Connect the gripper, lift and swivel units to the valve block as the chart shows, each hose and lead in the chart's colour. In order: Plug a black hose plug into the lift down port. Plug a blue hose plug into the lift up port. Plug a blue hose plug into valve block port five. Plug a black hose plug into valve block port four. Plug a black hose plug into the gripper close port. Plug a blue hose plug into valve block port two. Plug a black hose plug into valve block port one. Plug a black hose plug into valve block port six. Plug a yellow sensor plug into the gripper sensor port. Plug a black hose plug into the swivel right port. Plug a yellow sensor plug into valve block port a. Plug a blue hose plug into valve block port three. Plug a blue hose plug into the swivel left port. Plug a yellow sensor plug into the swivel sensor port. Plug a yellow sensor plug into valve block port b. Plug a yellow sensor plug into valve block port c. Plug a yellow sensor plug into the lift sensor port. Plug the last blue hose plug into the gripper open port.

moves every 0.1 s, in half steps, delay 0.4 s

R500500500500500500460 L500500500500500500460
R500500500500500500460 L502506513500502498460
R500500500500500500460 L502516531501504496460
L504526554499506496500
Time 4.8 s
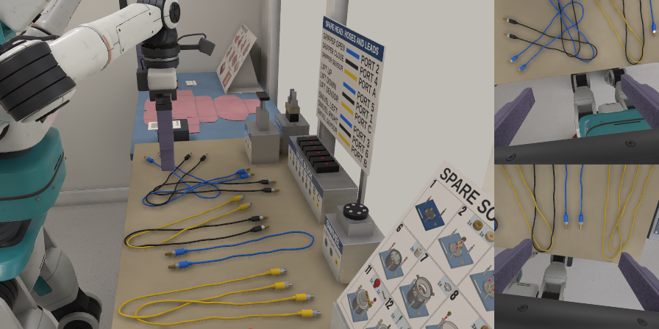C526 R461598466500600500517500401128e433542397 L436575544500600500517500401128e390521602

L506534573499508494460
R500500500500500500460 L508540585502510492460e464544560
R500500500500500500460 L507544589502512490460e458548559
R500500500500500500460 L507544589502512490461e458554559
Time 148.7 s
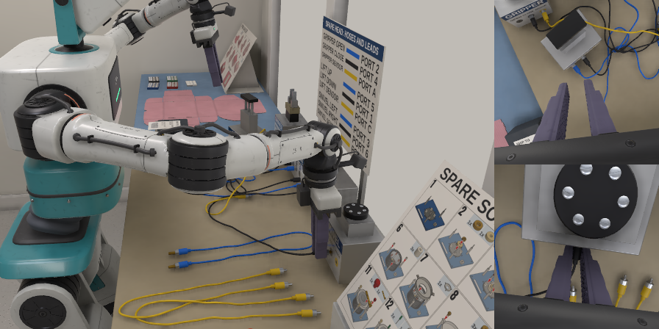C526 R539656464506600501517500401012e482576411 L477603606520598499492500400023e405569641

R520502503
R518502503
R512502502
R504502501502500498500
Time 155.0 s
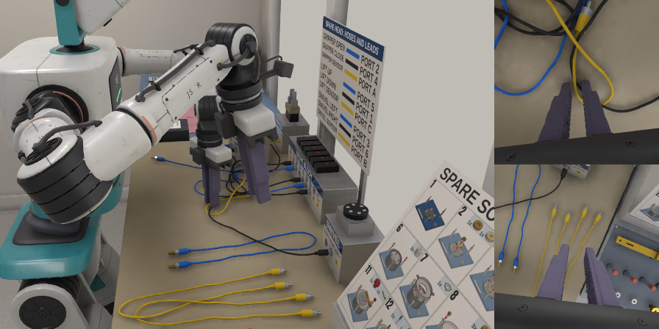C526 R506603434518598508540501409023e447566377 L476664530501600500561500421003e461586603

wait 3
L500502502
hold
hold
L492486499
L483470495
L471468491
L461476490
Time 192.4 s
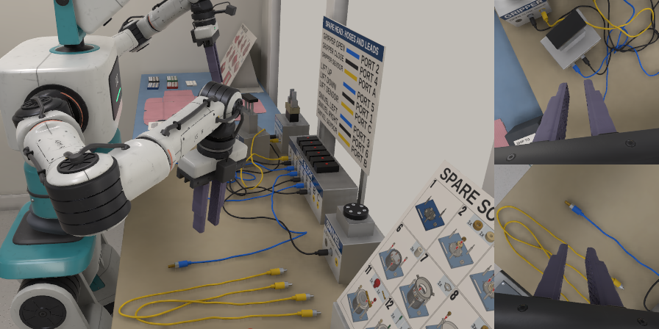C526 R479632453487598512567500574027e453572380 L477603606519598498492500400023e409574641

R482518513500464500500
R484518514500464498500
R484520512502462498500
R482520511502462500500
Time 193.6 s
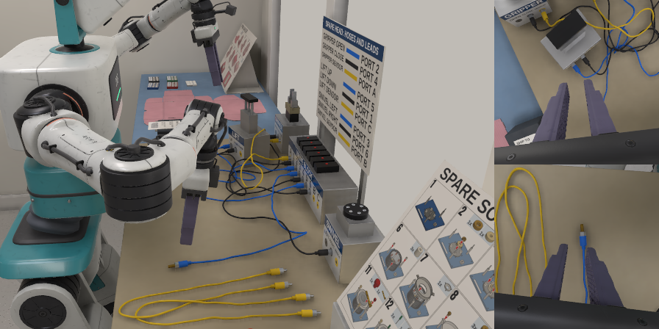C526 R468645461483599498489500599027e465574389 L477603606519598498492500400023e409574641

R498518502502494500500
R498506500500498500500
hold
hold
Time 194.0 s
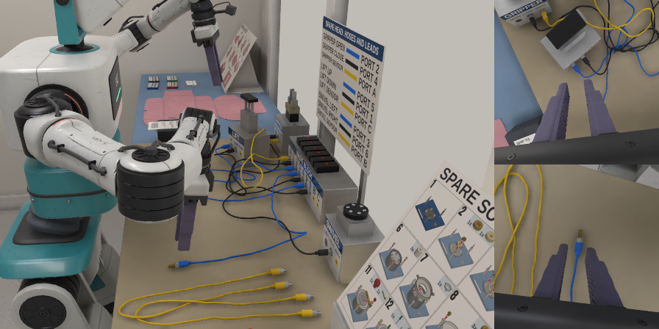C526 R465650463484599495471500596027e469576392 L477603606519598498492500400023e409574641

R502516502
R503534505500502498500
R501540504500504498500
R501538504
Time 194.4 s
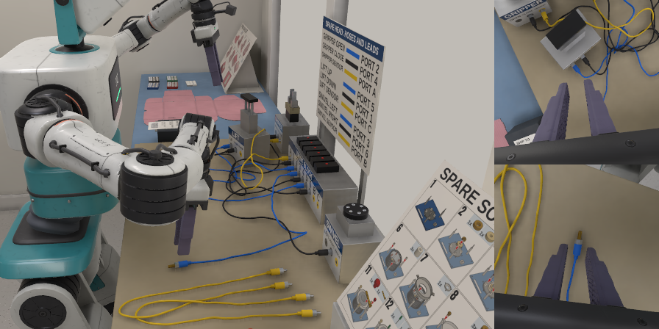C526 R465653463484599495468500595027e469577393 L477603606519598498492500400023e409574641

R500534502
R500526500
R500514500
hold
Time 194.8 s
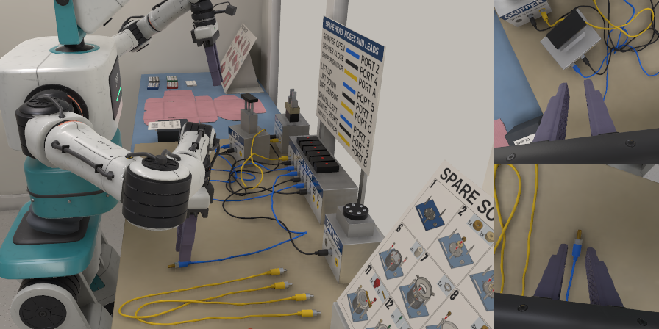C526 R465658464485599495469500595027e470580393 L477603606519598498492500400023e409574641

hold
R500500500500500500473
hold
hold
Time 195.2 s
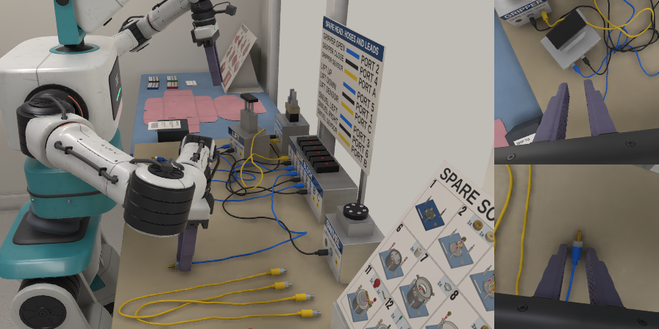C526 R465664464485599495469500595027e470583394 L477603606519598498492500400023e409574641

hold
hold
hold
R500478500e502482502
R502454500500502500500
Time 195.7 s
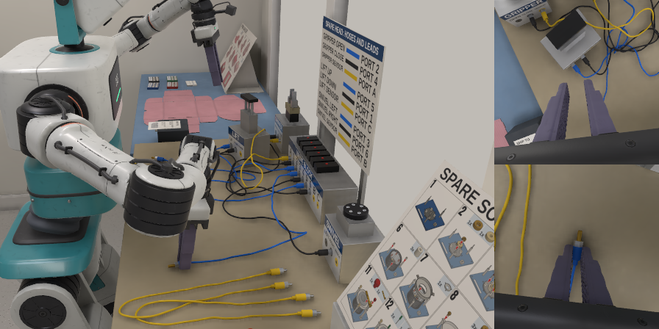C526 R466664464485599495469500595012e470583394 L477603606519598498492500400023e409574641

R508442499500510500500 L500500500
R512446500500520502500
R520462501500530502500
R526478502500534500500
R526488502500536500500
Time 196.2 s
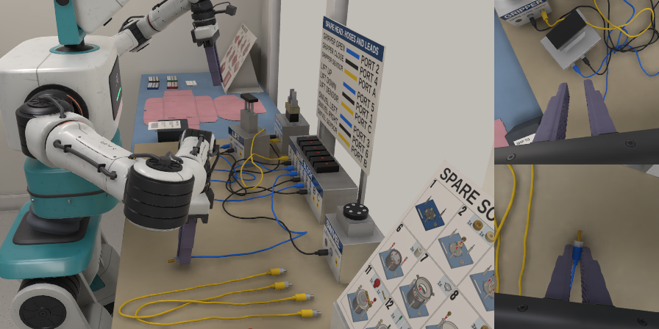C526 R466658465485599496471500596012e470578393 L477603606519598498492500400023e409574641

R526494504500538500500
R528496505500538500500
R526498502500536500500
R526498502500536498500
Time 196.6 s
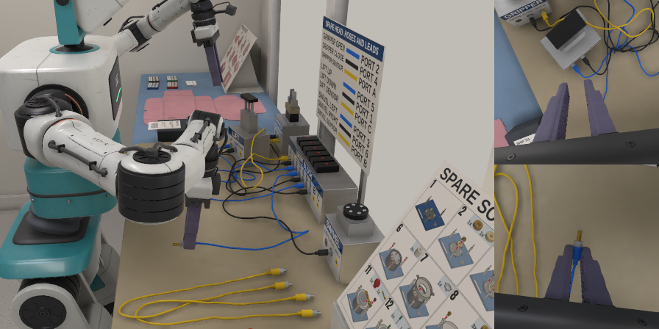C526 R470650465484599499493500600012e468576391 L477603606519598498492500400023e409574641

R526500502500536498500
R526500504500536500500e500494502
R528500505500538500500 Le498494500
R528500503500538500500
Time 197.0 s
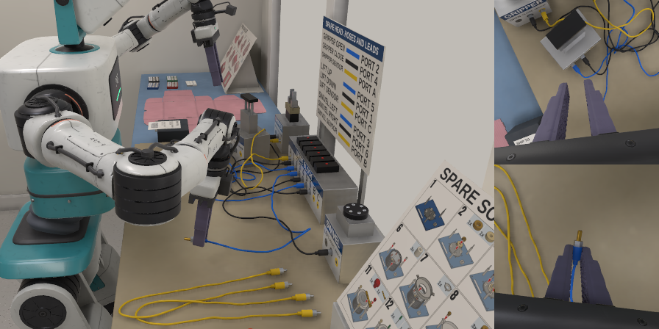C526 R475649465484599503518500598012e467576391 L477603606519598498492500400023e409574641

R528500503500536500500
R526500502500536500500
R526500504500536498500
R526500504500536498500
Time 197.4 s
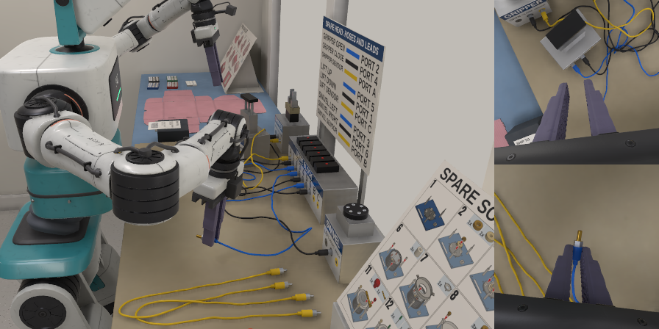C526 R481649466486599507545500589012e467576390 L477603606519598498492500400023e409574641

R528500505500538500500
R528500503500538500500
R526500502500536500500
R526500504500536500500
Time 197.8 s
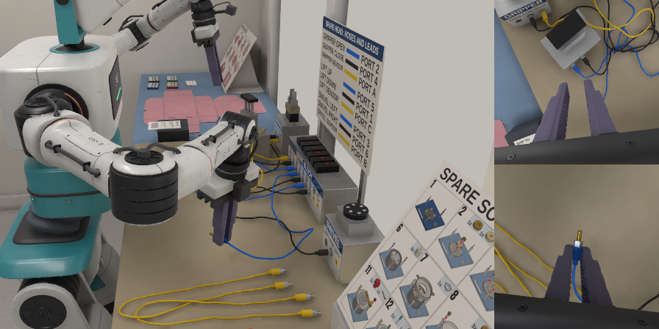C526 R487649467489599511568500573012e467576390 L477603606519598498492500400023e408574641

R528500505500536500500
R528500505500536500500
R526500504500538498500
R526500502500538498500e502494502
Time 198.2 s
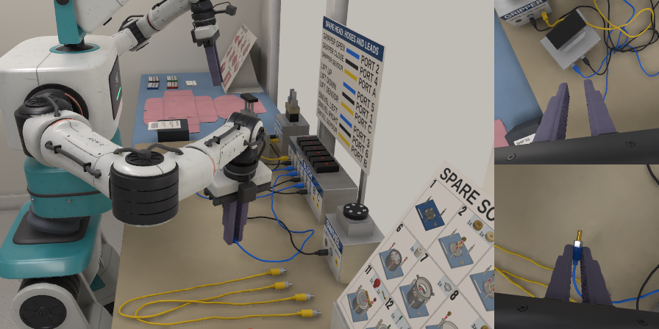C526 R493649467492599514586500551012e467576390 L477603606519598498492500400023e408574641

R526498502500536500500e504492503
R526498504500536500500e505496505
R526500504500536500500e505498505
R528500503500536500500
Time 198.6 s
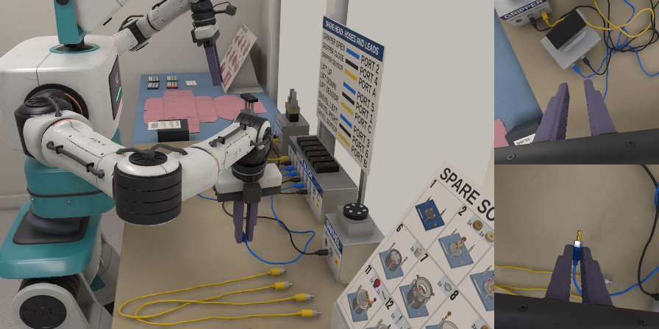C526 R499649469496599516597500525012e468577391 L477603606519598498492500400023e408574641

R528500503500538500500
R528500503500538498500
R526500502500536498500
R526500504500536500500
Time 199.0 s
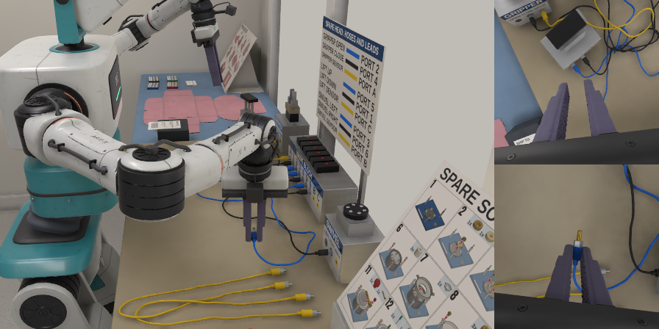C526 R505649469501599516600500494012e469575393 L477603606519598498492500400023e408574641

R528500505500536500500
R528500505500536500500
R526500502500538500500e509492510
R526500502500538498500
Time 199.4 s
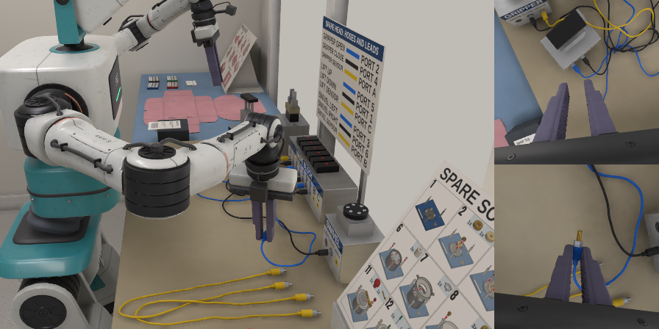C526 R511649470506599515595499469012e471576394 L477603606519598498492500400023e408574641

R528498503500536498500
R526500504500536500500
R526500502500536500500
R526500502500536500500
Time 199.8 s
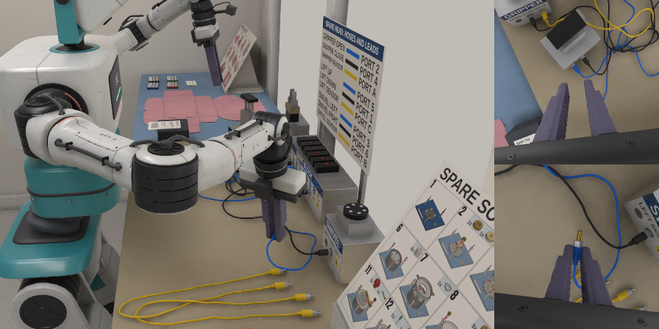C526 R517649471509599513582500443012e473575397 L477603606519598498492500400023e408573641

R526500502500538498500
R526500504500538498500
R526500504500536500500e513494520
R526502502500534500500e513496520
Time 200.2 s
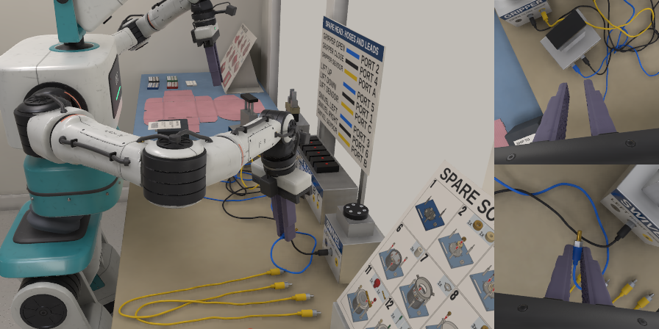C526 R523649471513599510561500421012e476575401 L477603606519598498492500400023e408573641

R524502502500532500500e510498516
R512502502500520500500
hold
R500500500
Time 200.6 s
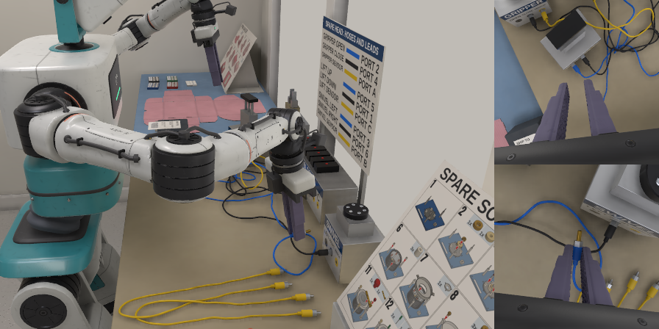C526 R528649472516599506539500408012e478575404 L477603606519598498492500400023e408574641

hold
R502502500500502500500
R506508501500508500500
R510516502500514500500
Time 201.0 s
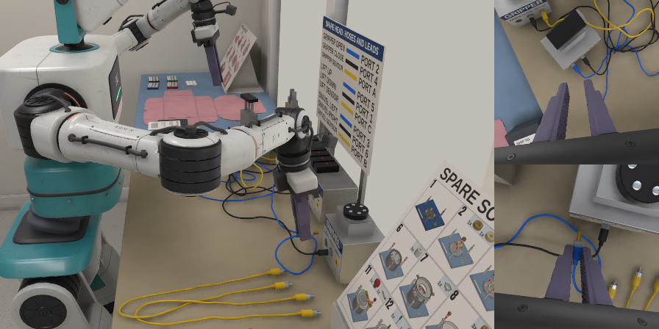C526 R531650472516599504524500403012e480574407 L477603606519598498492500400023e408574641

R508524501500512500500
R504530501500506500500
R502522498
hold
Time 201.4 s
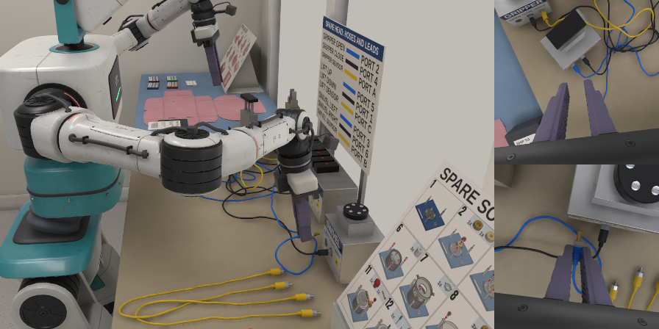C526 R532651472516599503519500402012e481575408 L477603606519598498492500400023e408574641

hold
hold
R508500501500502500500
R514500502500504502500
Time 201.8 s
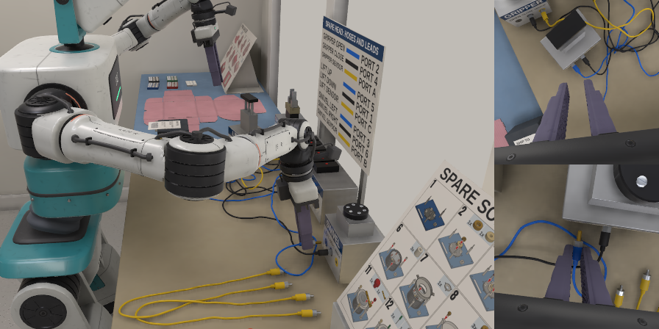C526 R533656472516599502516500401012e481577409 L477603606519598498492500400023e408574641

R514500502
R510500502
R510500502
R512500502
hold
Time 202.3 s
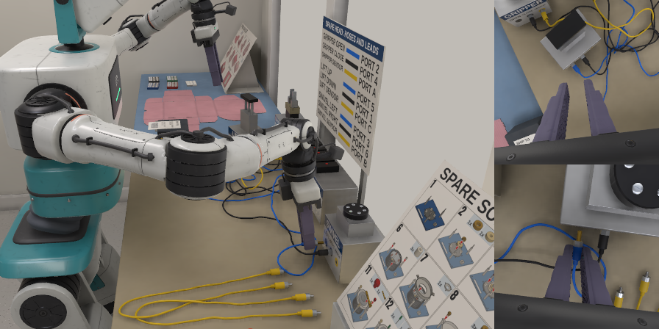C526 R535656473516599502515500401012e482577410 L477603606519598498492500400023e408574641

R506498501500500498500
hold
hold
R510500500501500496500
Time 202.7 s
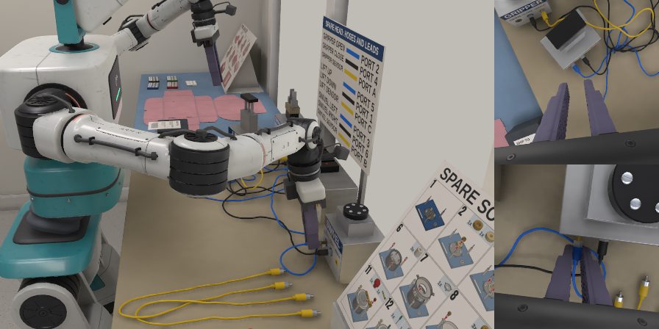C526 R537656473515599502515500401012e483578412 L477603606519598498492500400023e408574641

R516500501
R520500501501500496500
R520500503501500496500
R522500502501500494500
R524500502
R526500502
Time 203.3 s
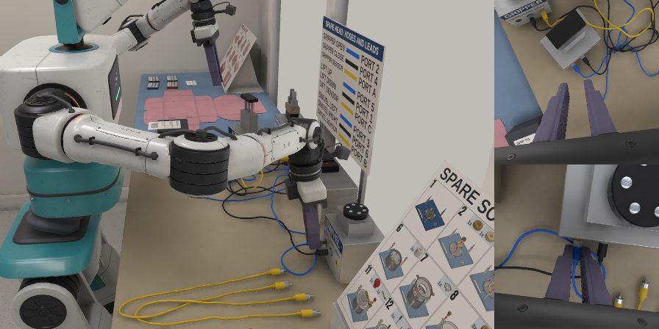C526 R538656473516599502515500401012e483578412 L477603606519598498492500400023e408574641

R524500502501502492500
hold
R520500501501500494500
R512500500501500496500
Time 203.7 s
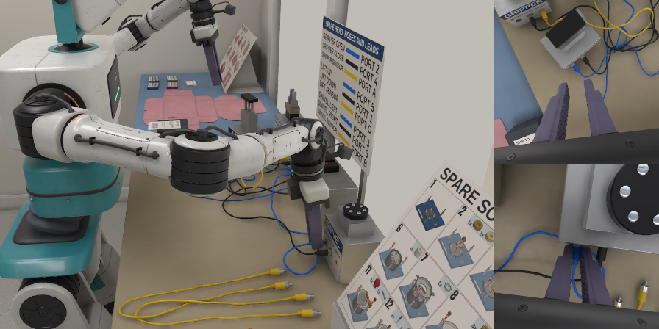C526 R539656473516599502515500401012e483578413 L477603606519598498492500400023e408574641

R506500499500502498500
R500498498500502500500
R496498499500500502500e500492498
R496498499
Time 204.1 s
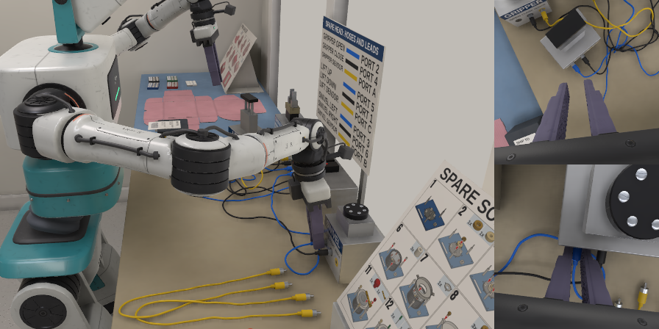C526 R539656473516599502515500401012e483578413 L477603606519598498492500400023e408574641

hold
hold
R500500500500500500500
hold
